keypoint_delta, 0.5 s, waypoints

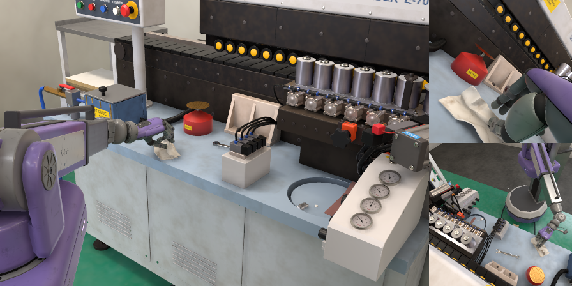R -141 604 1337, 51 79 34, 65 -61 44, 11, tips 15 35 122, 24 60 122, 7 61 123, -8 31 76, -17 31 66. Camera 669, 1 41 91, 100 -2 0

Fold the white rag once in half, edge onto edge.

R493459495474516483491511495t500496500i500505500m500504500r500500502l500501504
